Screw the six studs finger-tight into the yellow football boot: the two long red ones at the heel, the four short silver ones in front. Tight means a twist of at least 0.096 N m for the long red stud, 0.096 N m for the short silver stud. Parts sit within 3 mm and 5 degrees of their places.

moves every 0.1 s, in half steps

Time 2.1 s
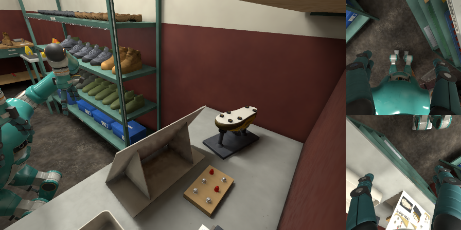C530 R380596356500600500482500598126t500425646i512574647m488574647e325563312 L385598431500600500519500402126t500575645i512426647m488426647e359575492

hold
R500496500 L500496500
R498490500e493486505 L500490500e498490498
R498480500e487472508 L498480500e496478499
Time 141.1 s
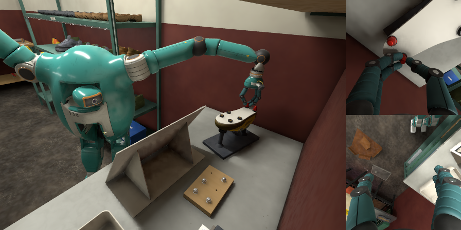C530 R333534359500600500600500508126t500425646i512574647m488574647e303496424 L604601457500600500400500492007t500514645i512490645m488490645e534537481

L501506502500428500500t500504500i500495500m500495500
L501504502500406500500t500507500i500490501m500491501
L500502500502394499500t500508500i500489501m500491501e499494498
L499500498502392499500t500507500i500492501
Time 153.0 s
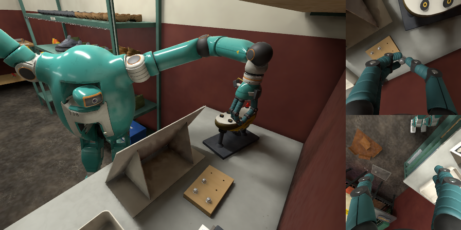C530 R333534359500600500600500508126t500425646i512574647m488574647e303495425 L569585390500600500594500535007t500513645i512490646m488487647e539532457

L534504576502424499500
L535504577501424502500
L539502582501422502500
L541500578500424500500
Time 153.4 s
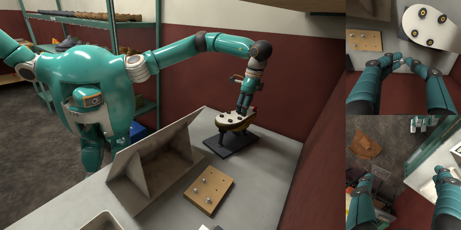C530 R333534359500600500600500508126t500425646i512574647m488574647e303495425 L578585407500600500558500581007t500513645i512490646m488487647e536529468

L538500575500422500500
L535500567502422499500e490494532
L530502555502424499500e492498525
L524506548500422500500e491496518
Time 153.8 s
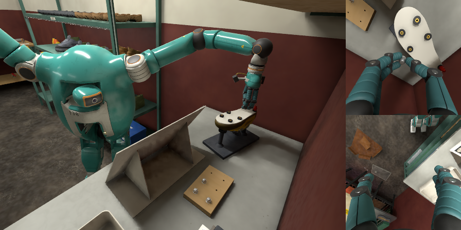C530 R333534359500600500600500508126t500425646i512574647m488574647e303495425 L584585420500600500509500600007t500513645i512490646m488487647e534528475

L516512538500426500500e492494512
L512510527500442500500e495494509
L507508515500460500500e497496505
L502508506502480499500m500509496
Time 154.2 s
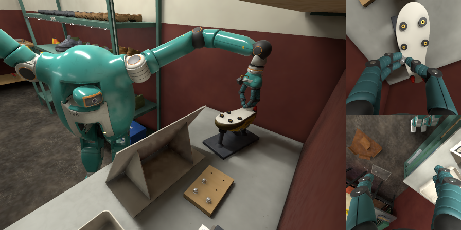C530 R333534359500600500600500508126t500425646i512574647m488574647e303495425 L587588427500600500463499593007t500513645i512490646m488487647e532526477

L500506503502494499500
hold
hold
hold
hold
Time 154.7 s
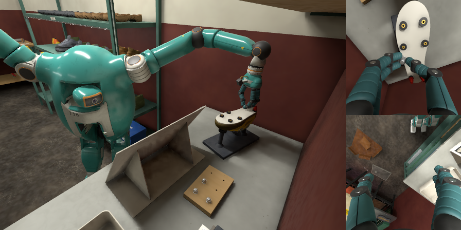C530 R333534359500600500600500508126t500425646i512574647m488574647e303495425 L587588427500600501462499593007t500513645i512490646m488487646e532526477

L496510498498500501500
L490522498
L485534497
L483542498
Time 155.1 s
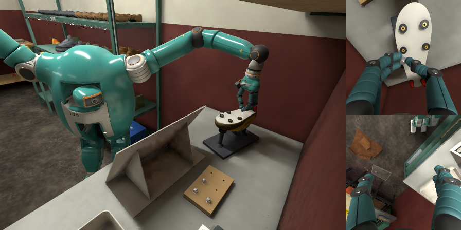C530 R333534359500600500600500508126t500425646i512574647m488574647e303495425 L586592427500600500462500593007t500513645i512490646m488487646e532526478

L489534499
L497520500
L500512500
hold
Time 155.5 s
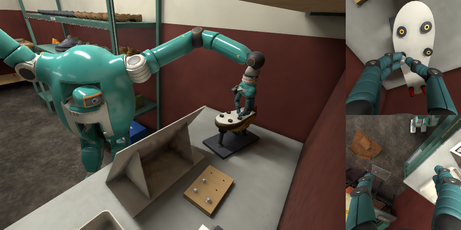C530 R333534359500600500600500508126t500425646i512574647m488574647e303495425 L584598427500600500462500593007t500513645i512490646m488487646e532526478

hold
hold
L499502498
L497504497
L497506497
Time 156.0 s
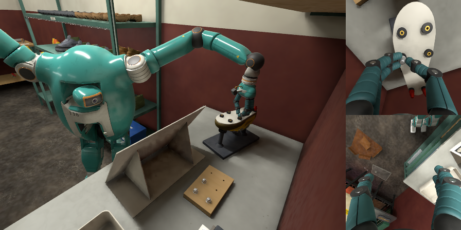C530 R333534359500600500600500508126t500425646i512574647m488574647e303495425 L584599426499600500462500593007t500513645i512490646m488487646e532526478

L499508498
L500510500
L500508500
L500500500
